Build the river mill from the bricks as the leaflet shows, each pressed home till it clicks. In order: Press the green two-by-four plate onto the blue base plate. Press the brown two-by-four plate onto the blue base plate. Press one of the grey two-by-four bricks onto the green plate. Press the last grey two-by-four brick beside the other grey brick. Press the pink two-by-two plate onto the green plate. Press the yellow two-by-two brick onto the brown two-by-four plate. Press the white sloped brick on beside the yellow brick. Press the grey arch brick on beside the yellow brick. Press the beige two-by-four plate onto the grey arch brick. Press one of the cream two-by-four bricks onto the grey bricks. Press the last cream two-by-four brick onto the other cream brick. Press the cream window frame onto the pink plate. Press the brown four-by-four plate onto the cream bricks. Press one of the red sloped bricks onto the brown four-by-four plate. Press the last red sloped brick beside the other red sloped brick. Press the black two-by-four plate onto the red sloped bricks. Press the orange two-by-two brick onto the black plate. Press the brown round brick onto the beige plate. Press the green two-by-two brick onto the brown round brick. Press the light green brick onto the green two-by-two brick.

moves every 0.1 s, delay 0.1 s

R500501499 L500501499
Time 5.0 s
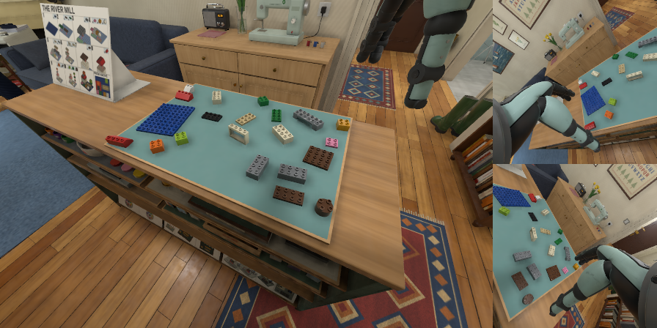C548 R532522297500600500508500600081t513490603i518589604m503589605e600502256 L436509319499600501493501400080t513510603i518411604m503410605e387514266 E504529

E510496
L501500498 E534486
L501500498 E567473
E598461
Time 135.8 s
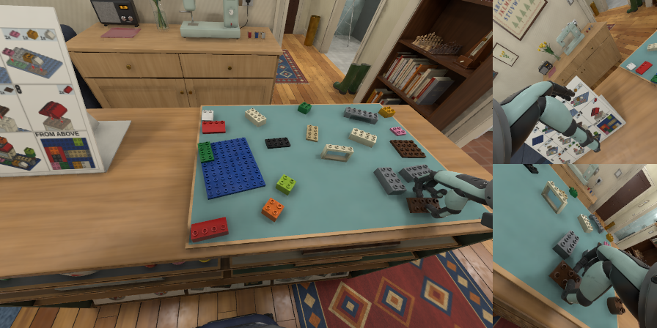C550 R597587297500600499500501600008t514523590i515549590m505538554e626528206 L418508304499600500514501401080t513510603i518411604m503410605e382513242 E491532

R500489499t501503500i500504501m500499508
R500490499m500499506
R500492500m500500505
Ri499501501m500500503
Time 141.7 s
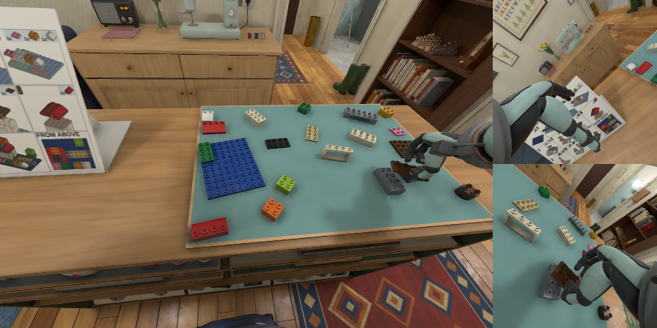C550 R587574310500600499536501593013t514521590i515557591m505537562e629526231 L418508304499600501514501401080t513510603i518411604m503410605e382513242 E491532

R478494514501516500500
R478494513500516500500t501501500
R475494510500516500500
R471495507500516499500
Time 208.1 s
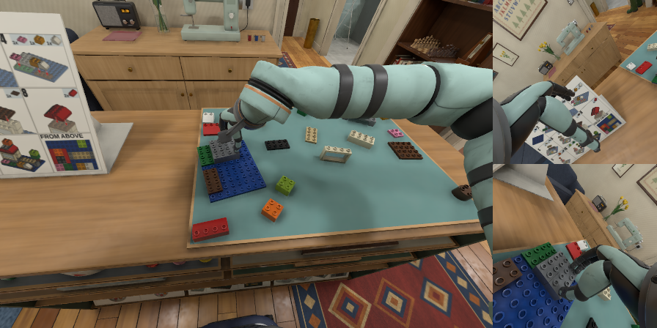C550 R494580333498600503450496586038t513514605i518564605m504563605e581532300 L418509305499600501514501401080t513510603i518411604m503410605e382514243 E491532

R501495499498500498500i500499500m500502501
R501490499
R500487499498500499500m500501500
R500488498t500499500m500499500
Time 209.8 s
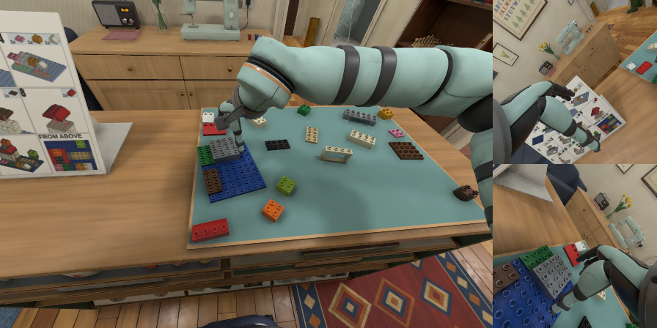C550 R494576332500600499450501586059t512491604i513588604m505536566e580528299 L418509304499600501514501401080t513510603i518411604m503410605e382513242 E491532

hold
hold
R505496500500502500500t501505501i500496501
R510494502500504500500t501509500i500489497
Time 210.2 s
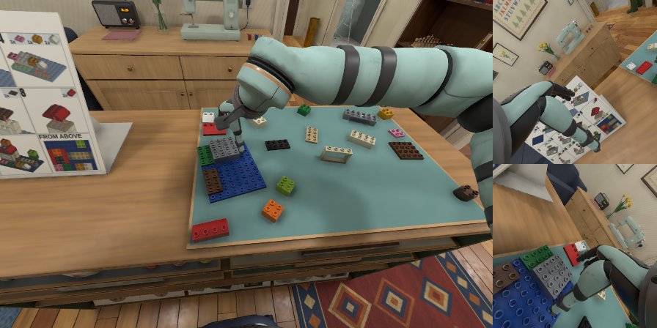C550 R494576332500600499450501587060t512490603i513589604m505537562e580528299 L418509304499600501514501401080t513510603i518411604m503410605e382513242 E491532

R516496503500506500500t501512495i500483489
R522498503500509500500t500513488i500485487
R529498505500512500500t499511487i500490490
R534498507500514500500t500509490i500497496
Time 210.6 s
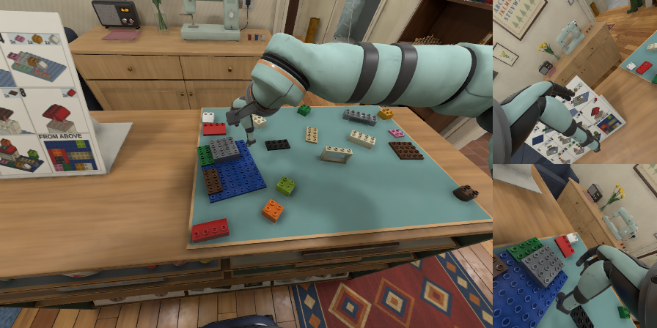C550 R502574333500600499460501592036t513505597i513570593m505537562e584527297 L418509304499600501514501401080t513510603i518411604m503410605e382513242 E491532

R536499507500515500500t500504495i500498499
R537499506500516500500t500502499
R538499506500516499500t500501500i500499500
R538498506500516499500t500501500
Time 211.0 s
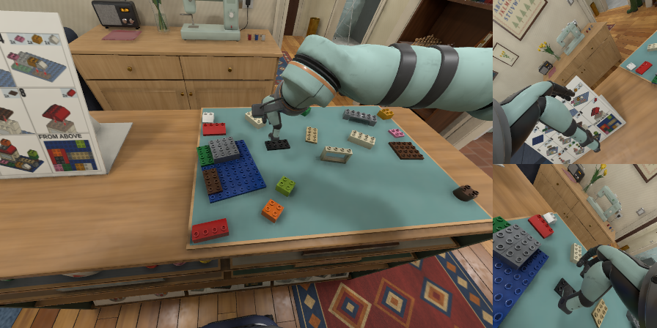C550 R518574337499600500483500598028t513511591i513567591m505537562e593526293 L418509304499600501514501401080t513510603i518411604m503410605e382513242 E491532

R537499507500516499500
R537500507500516500500
R537499506500516500500
R537499505500516499500
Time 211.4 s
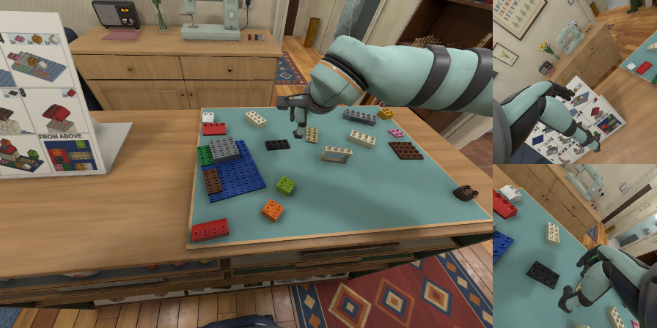C550 R534575340499600500507500600027t513512591i513567591m505537562e601526287 L418509305499600501514501401080t513510603i518411604m503410605e382513242 E491532

R537499505500516499500
R537498506500516499500
R538498507500516500500
R538498508500516500500
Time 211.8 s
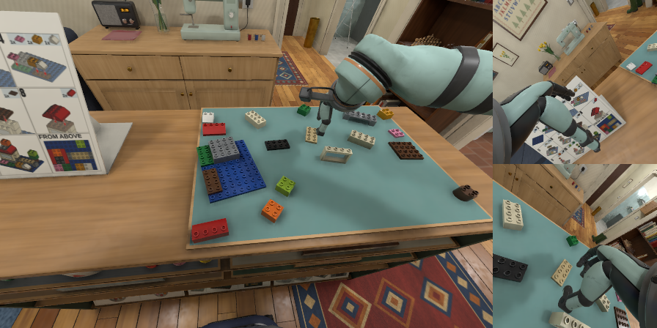C550 R550575343499600500531501595027t513512591i513567591m505537562e607525282 L418509305499600501514501401080t513510603i518411604m503410605e382513242 E491532

R538498507500516499500
R537498506500516499500
R537498506500517499500
R537498507500517499500
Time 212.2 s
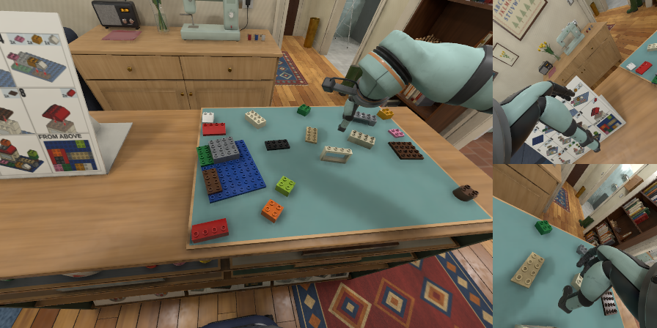C550 R567575346499600499554501584027t513512591i513567591m505537562e612526277 L418509305499600501514501401080t513510603i518411604m503410605e382513242 E491532

R537498507501516500500
R537499507501516500500
R536499506500516499500
R536498505500516499500
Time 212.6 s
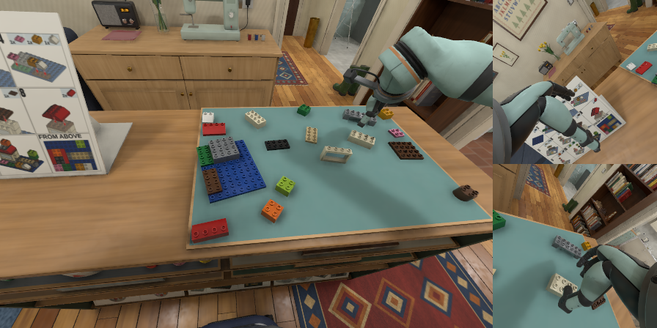C550 R583575350499600500573501568027t513512591i513567591m505537562e614526275 L418509305499600501514501401080t513510603i518411604m503410605e382513242 E491532

R536497506500516499500
R536498507500516499500
R536499507500516500500
R536500507501516500500
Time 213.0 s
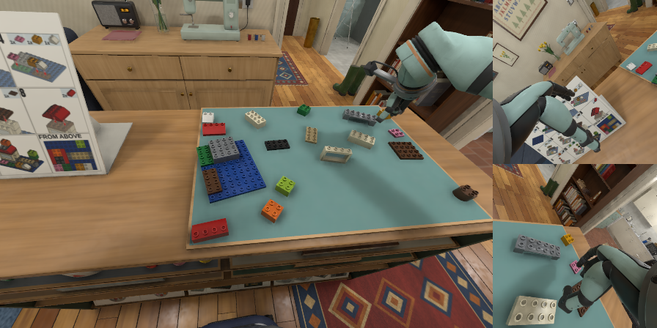C550 R599574353499600499587501549027t513512591i513567591m505537562e614527275 L418509305499600501514501401080t513510603i518411604m503410605e382513242 E491532

R535503507501515499500
R533508506501514499500
R525517504500511499500
R517524502500507499500
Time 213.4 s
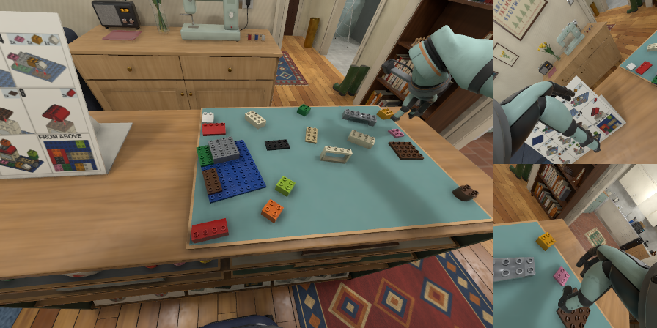C550 R614578357499600500596501528027t513512591i513567591m505537562e613529277 L418509305499600501514501401080t513510603i518411604m503410605e382513242 E491532

R510524500501504499500
R504520499
R501515499
R500510499500500500500
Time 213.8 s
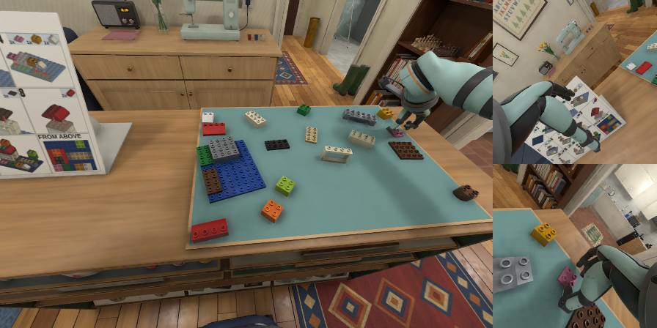C550 R618588357500600500597500523027t513512591i513567591m505537562e613533278 L418509304499600501514501401080t513510603i518411604m503410605e382513242 E491532

R499505499
hold
R500499498
hold
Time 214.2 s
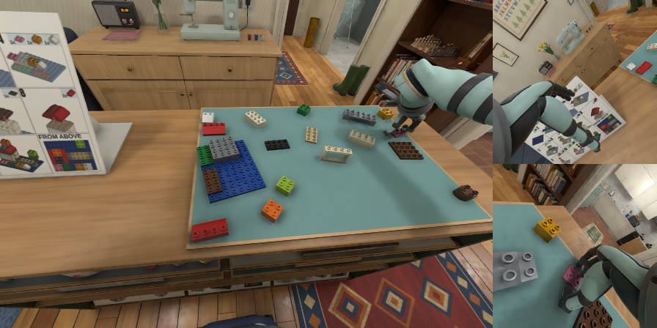C550 R618591357500600500597500523027t513512591i513567591m505537562e613534279 L418509305499600501514501401080t513510603i518411604m503410605e382513242 E491532

R500499499
hold
Rt500503500i500497500
R499500499t501508500i501492500
R499501499t501512500i501488500
Rt500501500i500498500
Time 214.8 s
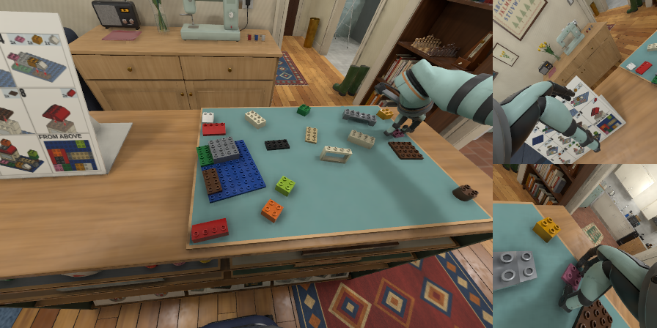C550 R618591357500600500597500523024t513514591i513565591m505537562e613535279 L418509305499600501514501401080t513510603i518411604m503410605e382514242 E491532

Rt500501499i500499499m500500497
Rt500500499i500500499
Ri500499500
Rt500502500i500498500m500500497
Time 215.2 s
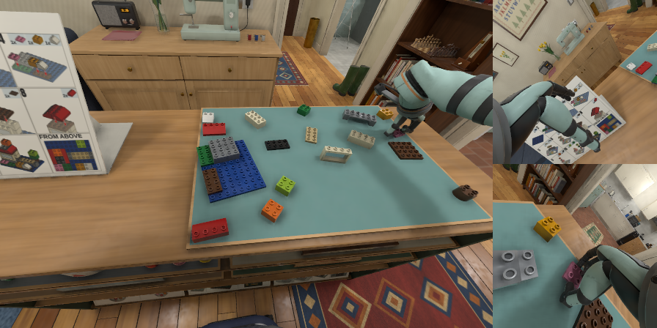C550 R618591357500600500597500523017t514519590i514560590m505537560e613535279 L418509305499600501514501401080t513510603i518411604m503410605e382514242 E491532

Rt500502500
Ri500498500m500500497
Rt500502500
Ri500498501
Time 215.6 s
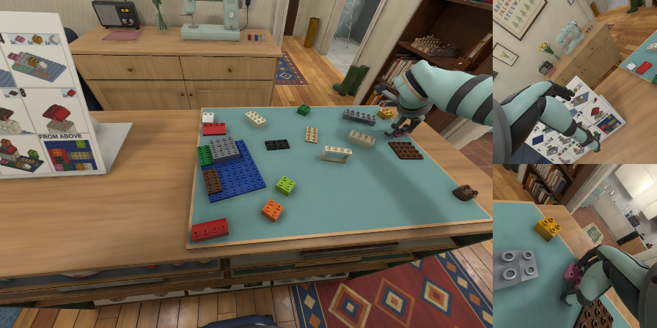C550 R618591357500600500597500523015t514520590i514559590m505537557e613535279 L418509305499600501514501401080t513510603i518411604m503410605e382513242 E491532

Rt500502500
R500498499
R500495499t500503500i500498500
R501492500
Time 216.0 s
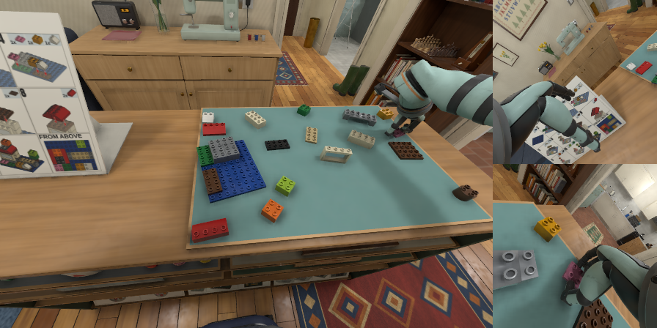C550 R618591357500600500597500523014t514521590i514558591m505537556e613535279 L418509305499600501514501401080t513510603i518411604m503410605e382513242 E491532

R501490499i501497499
R500489498t501503499
R500490498
R500491499
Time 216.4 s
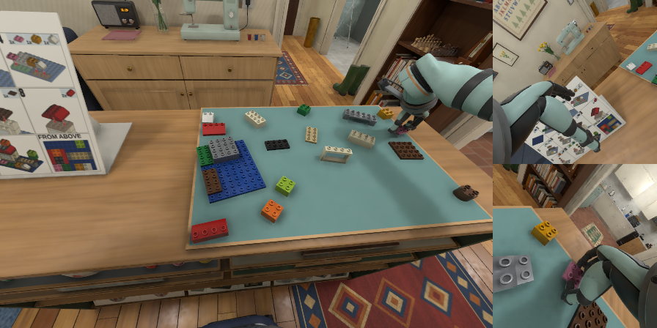C550 R618588357499600500597501523013t514521591i515557591m505537556e613533278 L418509304499600501514501401080t513510603i518411604m503410605e382513242 E491532

R500494499
R499496499
hold
hold
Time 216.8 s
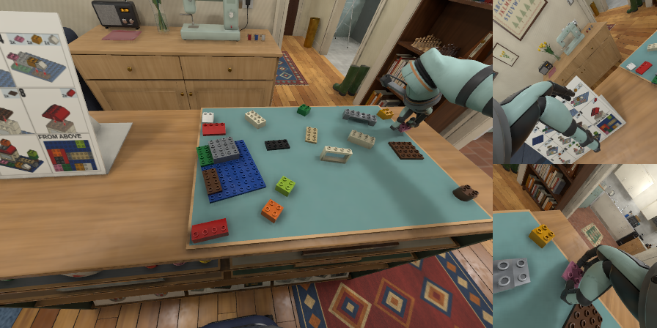C550 R618586357500600500597501523013t514521590i515557591m505537556e613533278 L418509305499600501514501401080t513510603i518411604m503410605e382513242 E491532

R500498499
hold
R500496499
R499493499
R498488499
R495483498500498500500
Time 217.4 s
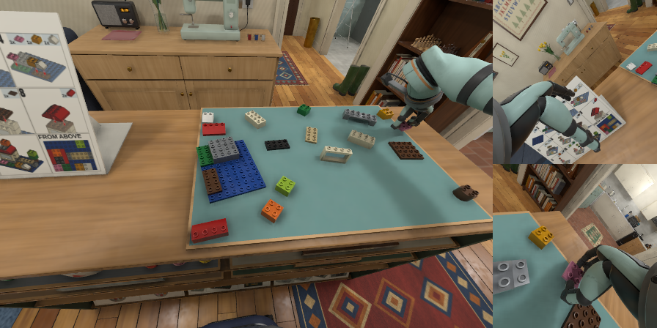C550 R618584357500600500597500523013t514521590i515557591m505537556e613532278 L418509305499600501514501401080t513510603i518411604m503410605e382513242 E491532

R490479497500496500500
R484475496500495500500
R476479495500493500500
R467489493500490500500
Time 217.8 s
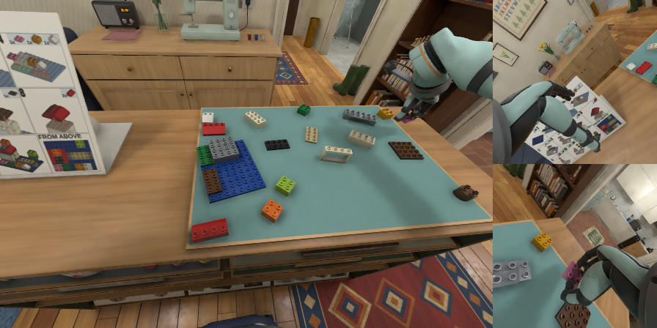C550 R615578357500600500596500527013t514521590i515557591m505537556e613529277 L418509304499600501514501401080t513510603i518411604m503410605e382513242 E491532

R461497491500487500500
R459498491500486500500
R459498491500486501500
R458498491499487501500
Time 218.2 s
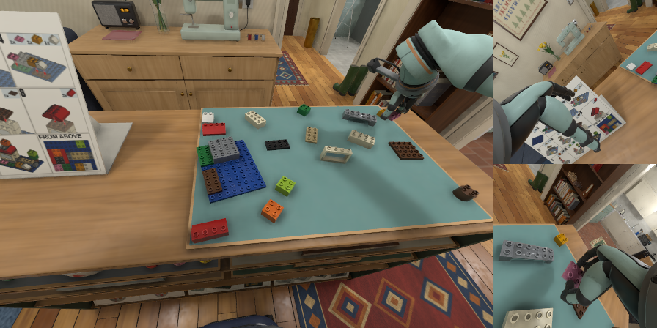C550 R598574353500600500590500545013t514521590i515557591m505537556e613527276 L418509305499600500514501401080t513510603i518411604m503410605e382513242 E491532

R458499490499487501500
R459499490500486500500
R459499490500486500500
R458499491500486501500
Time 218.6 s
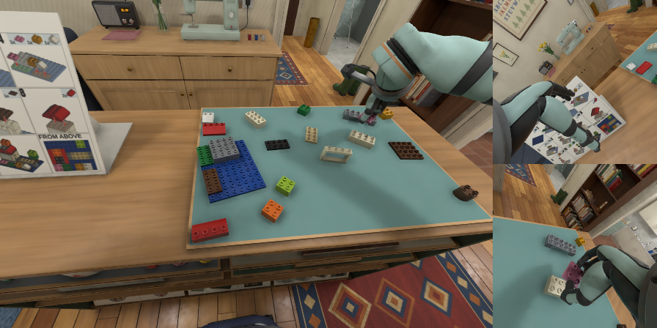C550 R580574350500600500578500562013t514521590i515557591m505537556e611526277 L418509305499600501514501401080t513510603i518411604m503410605e382513242 E491532

R459499492499487501500
R460499491499487501500
R459498491500486501500
R458498491500486500500e483496513
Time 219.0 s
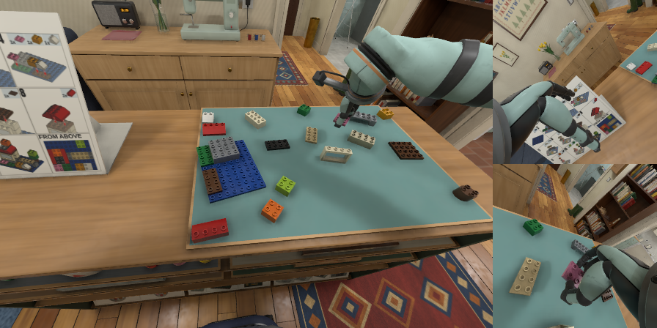C550 R562574346500600500564500577013t514521590i515557591m505537556e607525282 L418509305499600501514501401080t513510603i518411604m503410605e382513242 E491532

R458499491500487500500
R459499491500487501500
R460498492500486501500
R461498492500486501500
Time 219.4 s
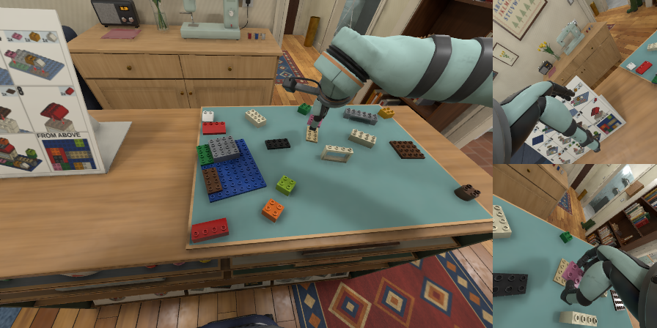C550 R544573342500600500547500588013t514521590i515557591m505537556e600523287 L418508304499600500514501401080t513510603i518411604m503410605e382513242 E491532

R460498492500486501500
R459499492500487500500
R459499491500487500500
R460499491500486501500
